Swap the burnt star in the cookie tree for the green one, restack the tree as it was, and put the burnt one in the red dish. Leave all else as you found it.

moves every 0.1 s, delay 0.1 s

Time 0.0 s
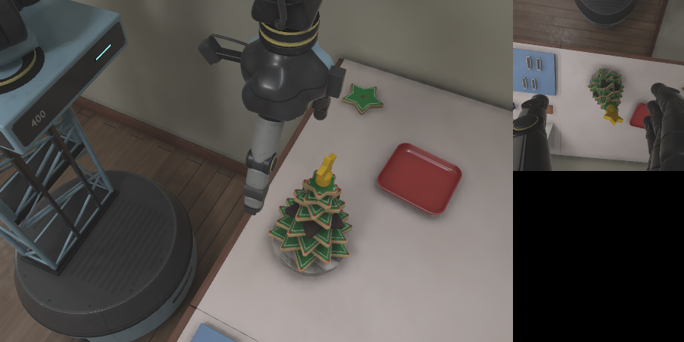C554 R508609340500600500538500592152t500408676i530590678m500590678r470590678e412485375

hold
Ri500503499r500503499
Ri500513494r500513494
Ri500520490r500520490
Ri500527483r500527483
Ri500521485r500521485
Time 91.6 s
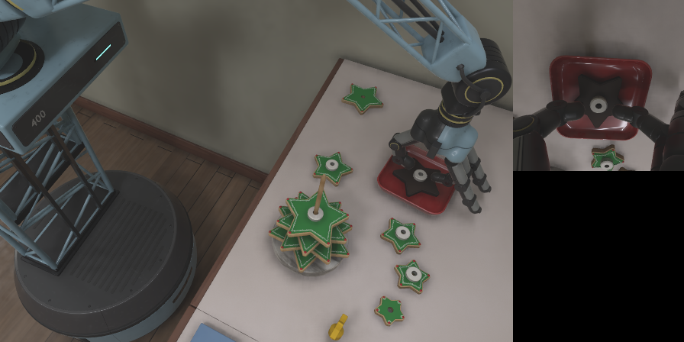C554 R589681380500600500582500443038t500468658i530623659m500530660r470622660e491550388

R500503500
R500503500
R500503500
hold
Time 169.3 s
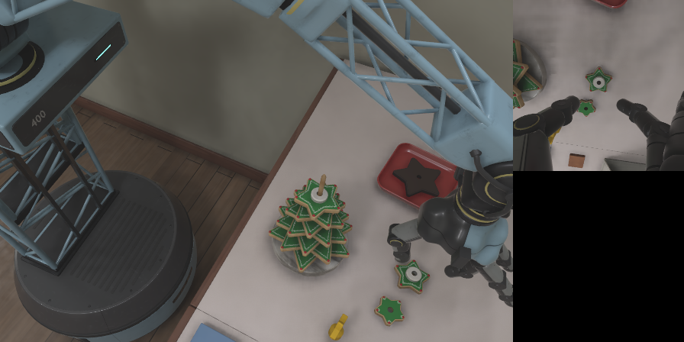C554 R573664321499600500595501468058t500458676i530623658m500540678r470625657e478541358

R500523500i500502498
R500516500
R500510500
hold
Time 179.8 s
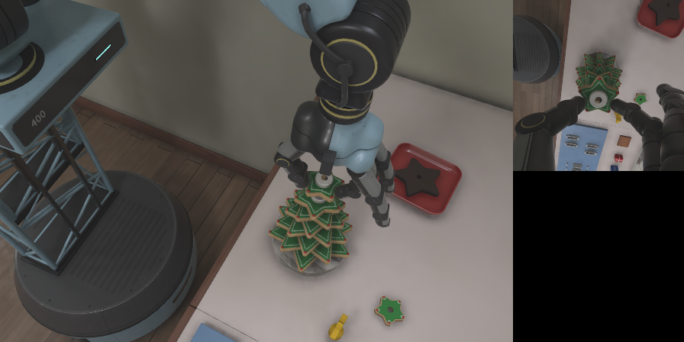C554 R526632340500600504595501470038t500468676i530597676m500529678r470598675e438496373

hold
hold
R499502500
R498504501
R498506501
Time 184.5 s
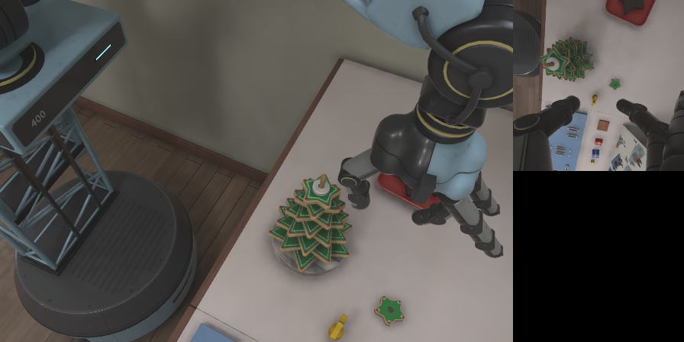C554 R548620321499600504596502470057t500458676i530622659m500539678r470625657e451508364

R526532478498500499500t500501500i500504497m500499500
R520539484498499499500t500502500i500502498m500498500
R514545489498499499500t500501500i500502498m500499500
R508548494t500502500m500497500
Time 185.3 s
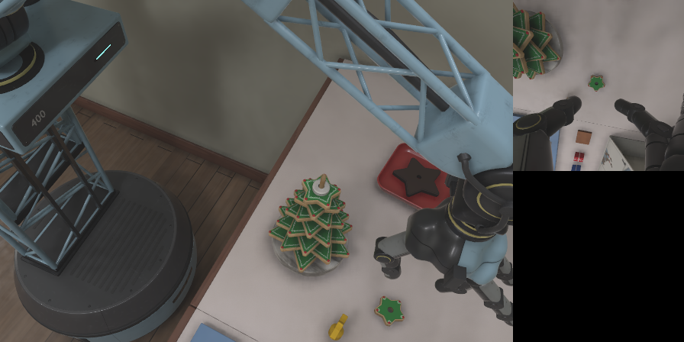C554 R562652310499600500596501471052t500461676i530624657m500536678r470625657e469532354

R499540501
R499533500
R500526500
R500519500
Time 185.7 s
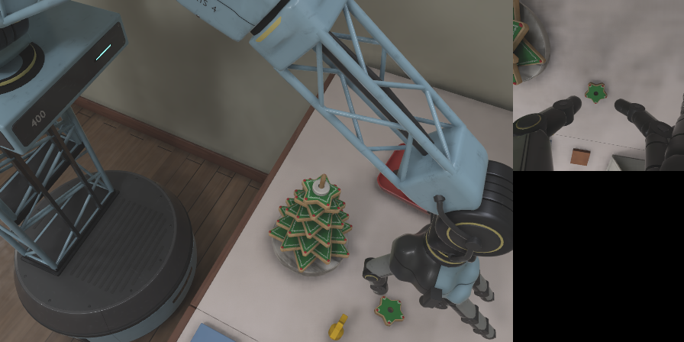C554 R562669310500600500596500471052t500461676i530624657m500536678r470625657e473539352

R500513500
R499507500
hold
hold
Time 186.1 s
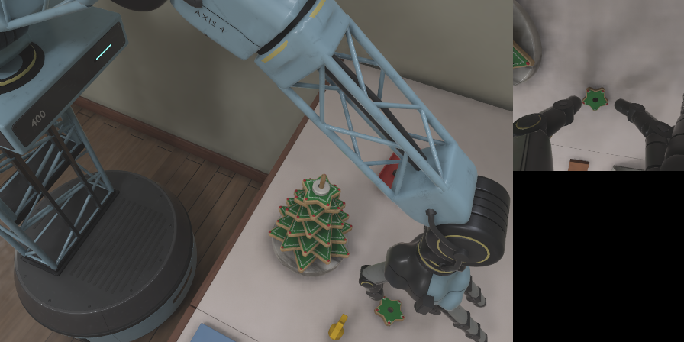C554 R562676310500600500596500471052t500461676i530624657m500536678r470625657e475543351

R500500500
hold
Rt500501500m500499500
R500502501
R499504501
R499505501t500504499i500497502m500494499r500498502
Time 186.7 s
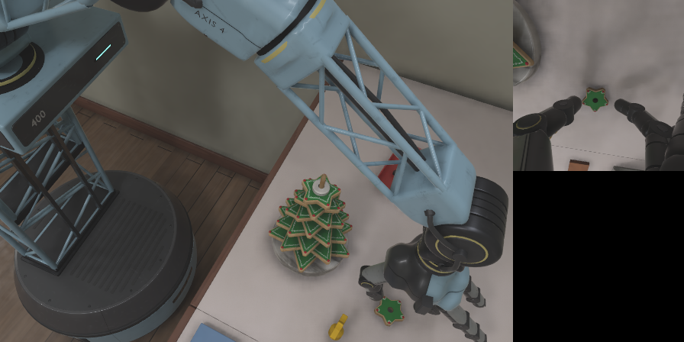C554 R562676310500600500596500471051t500461676i530624657m500536678r470625657e475543351

R498505500t500502500i500500499m500499500r500499500
R498506500t500502500i500501499m500498500
R498507500t500505499i500498502m500494499r500499501
R499506501t500501500i500501500m500500501r500504496
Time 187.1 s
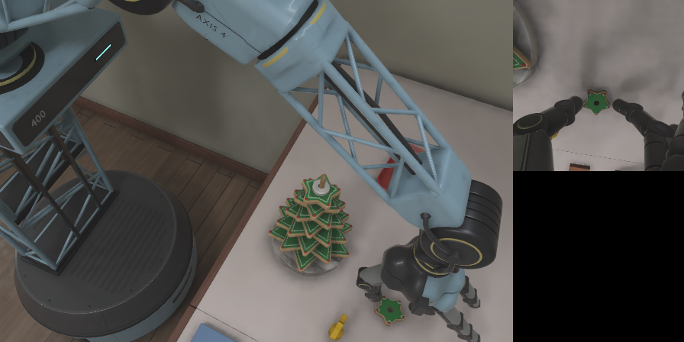C554 R561678310500600500596500471046t500464676i530624657m500533678r470621660e475543351

R500505500t500503500i500499501m500496500r500504497
R500505500t500499501i500502499m500503501r500505496
R500506500m500502500
R500505500r500502498
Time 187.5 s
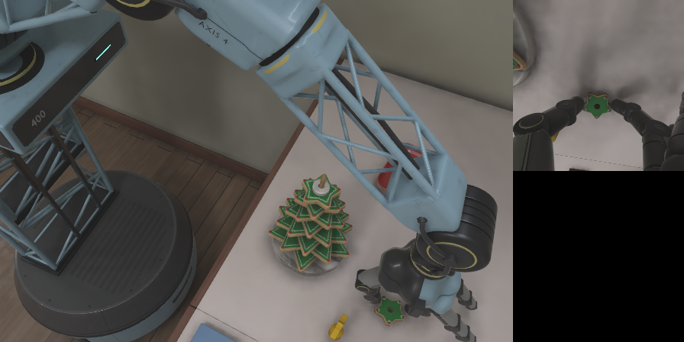C554 R561681310500600500596500471041t500466676i530624658m500530678r470623659e476545350

R500503500
R500502500i500501499r500502498
R500502500
hold
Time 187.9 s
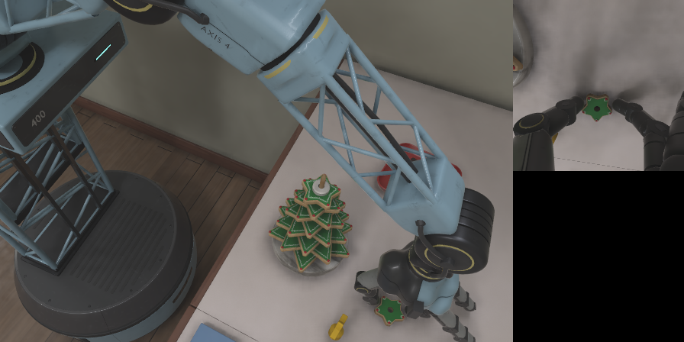C554 R561683310500600500596500471044t500465676i530623658m500533678r470623659e476546350

hold
Rt500504500m500497500r500502498
Rt500506500m500493500
Rm500495500
Rt500506500m500495500
Rt500506500m500495500
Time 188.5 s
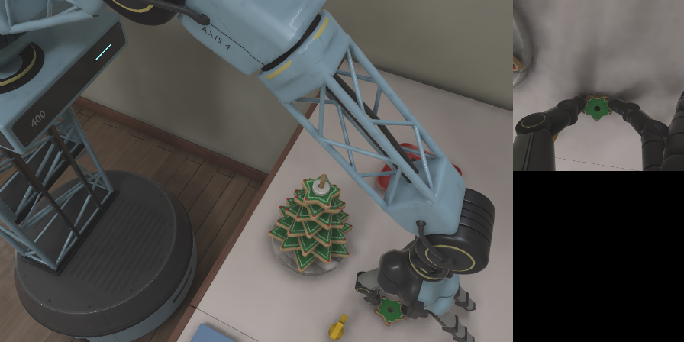C554 R561683310500600500596500471036t500468676i530623658m500528678r470622659e476546350

Rt500501500m500499500
Rt500504498i500500499m500495498r500501499
Rt500506498i500496504m500491497r500497502
Ri500492506r500493506
Ri500492506r500492506
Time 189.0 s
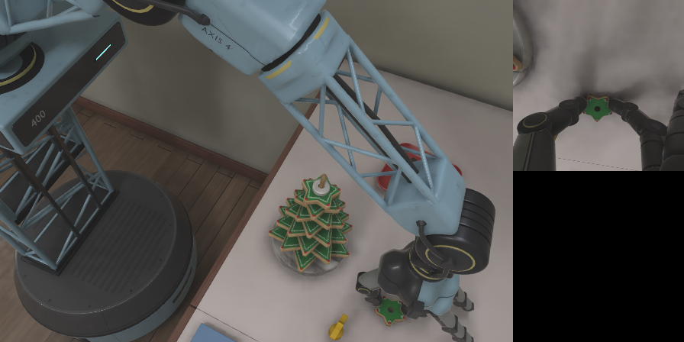C554 R561683310500600500596500471032t500470676i530620661m500526678r470620661e476546350

Rt500507498i500492506r500494504
Ri500492505r500495503
Ri500492505r500494504
Ri500493504r500493504
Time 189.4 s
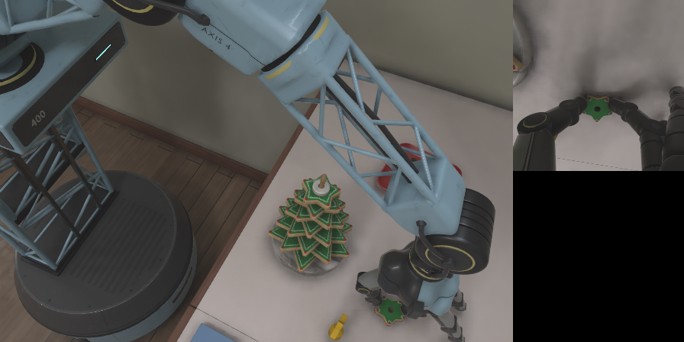C554 R561683310500600500596500471032t500470676i530610668m500525678r470610669e476546350

Ri500493504r500493504
hold
Ri500495503r500495502
R500501500
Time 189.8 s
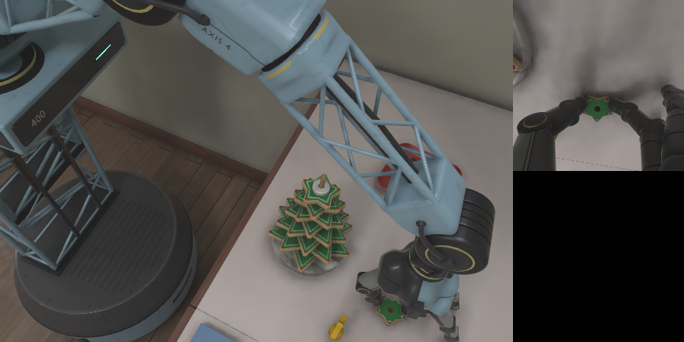C554 R561683310500600500596500471032t500470676i530602673m500525678r470603673e476546350

R500500500t500506499i500497501r500496502
R500498500i500499500r500495502
R500496500i500499500
R500494500i500497501
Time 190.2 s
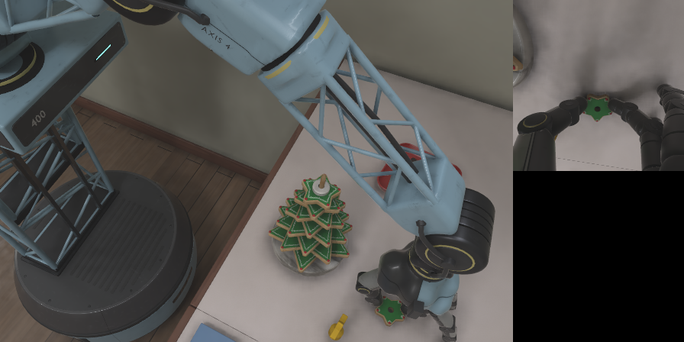C554 R561682310500600500596500471031t500470676i530598675m500525678r470597675e476546350

R500494500
R500495500
R500496500
hold
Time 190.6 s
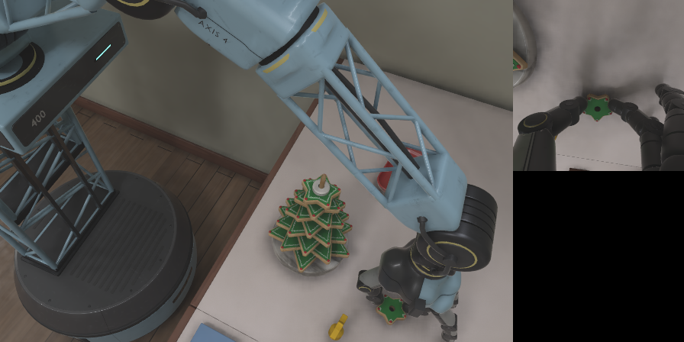C554 R561680310500600500596500471031t500470676i530595676m500525678r470594676e476544350

hold
hold
R500497500
R500494500
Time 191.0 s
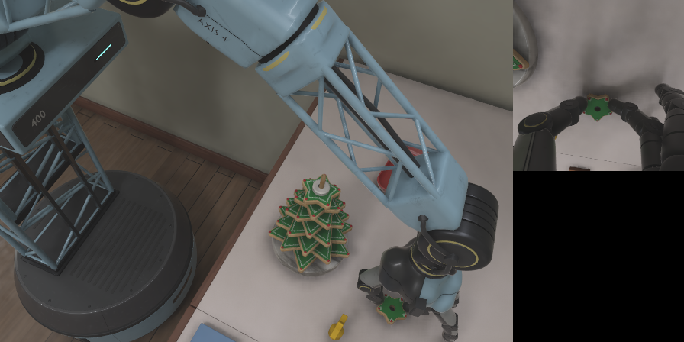C554 R561680310500600500596500471031t500470676i530595676m500525678r470594676e476544350

R500493500
R499493500
R499490500
R500486500
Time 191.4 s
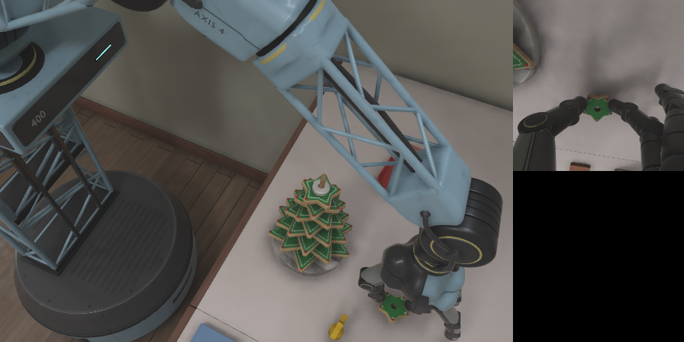C554 R561677310500600500596500471031t500470676i530595676m500525678r470594676e475542351

R500480500
R500475500
R499469501
R499465501
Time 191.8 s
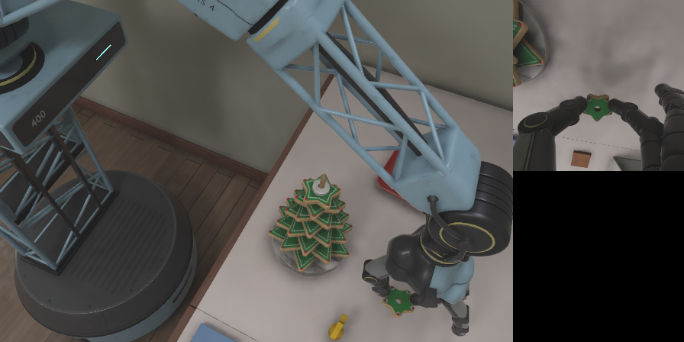C554 R561668310500600500596500471031t500470676i530595676m500525678r470594676e473538352

R501458500
R500454500
R500452501
R499452502
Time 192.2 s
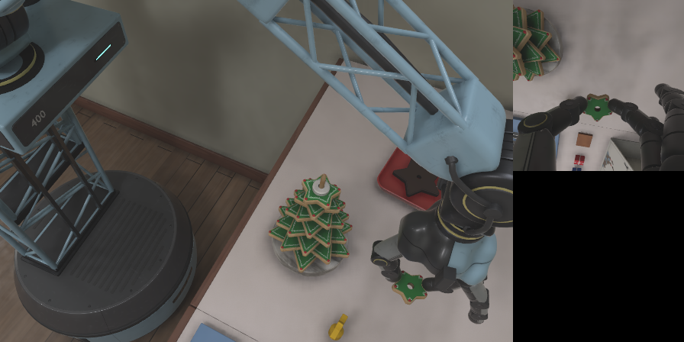C554 R561650311500600499596500471031t500470676i530595676m500525678r470594676e468530354

R496452505
R491453509
R485457515500501501500
R479463521
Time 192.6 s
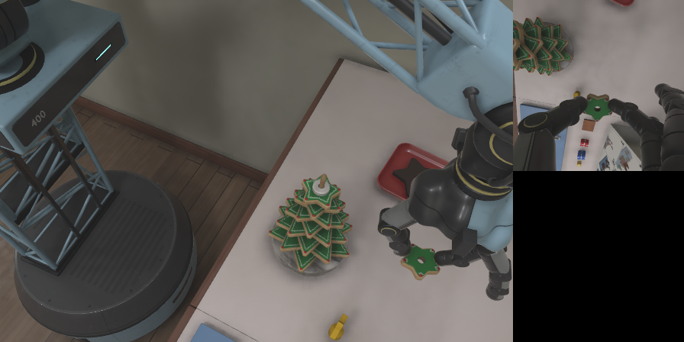C554 R558630313500600499596499471031t500471676i530595676m500525678r470594676e462520358

R474473527
R470481531
R468490534
R467495535501501501500
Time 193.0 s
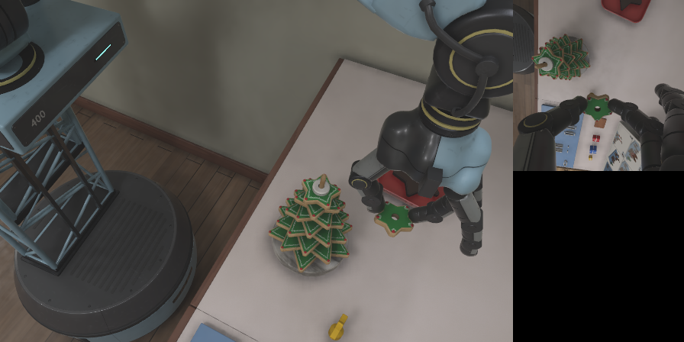C554 R547620325500600499595500470031t500471676i530595676m500525678r470594676e451507366

R469498533
R472499530
R475501526
R478502522
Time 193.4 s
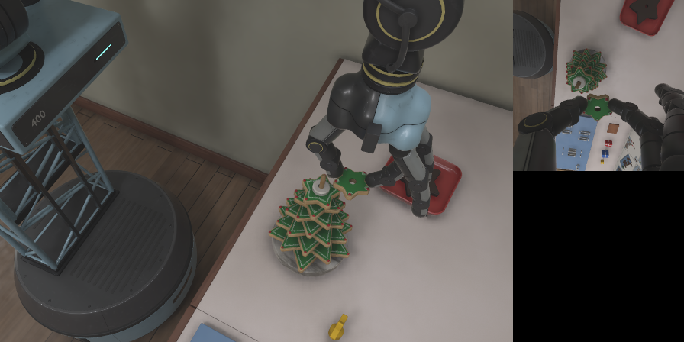C554 R534619338500600500595500469031t500471676i530595676m500525678r470594676e440497375

R483504516500500500500
R488508511
R494508506
R498507502
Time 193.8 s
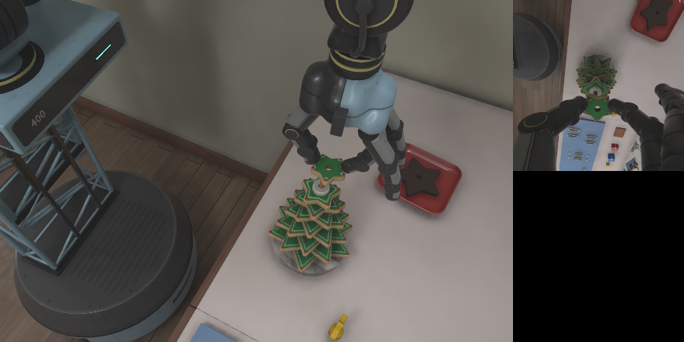C554 R528621345500600499595500469031t500471676i530595676m500525678r470594676e434493379

R500504500
hold
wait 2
R499500501
R498501501500500501500
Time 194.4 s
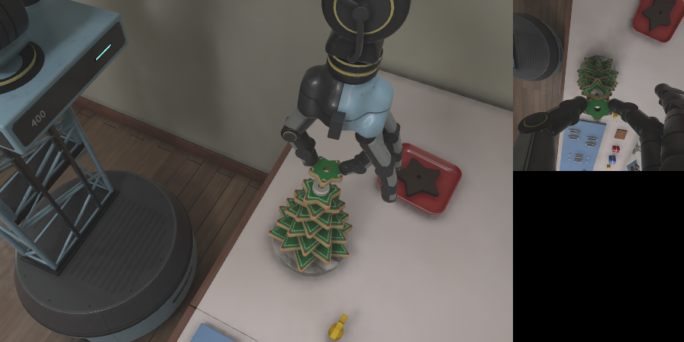C554 R528623345500600500595500469031t500471676i530595676m500525678r470594676e435493378

R499502501
R500504500
R500505500
R499505500
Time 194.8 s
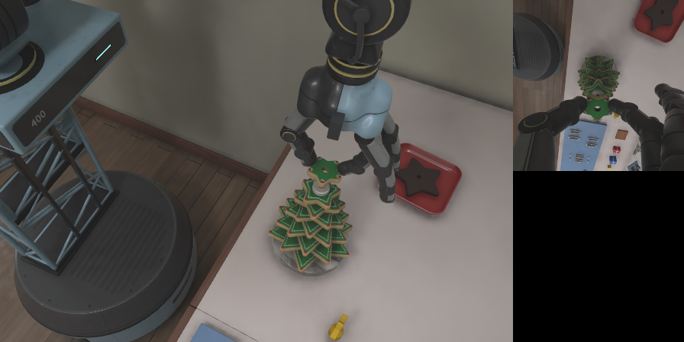C554 R527624345499600500595501469031t500471676i530595676m500525678r470594676e435494378

R500504500
R500504500
R500504500
R500505500
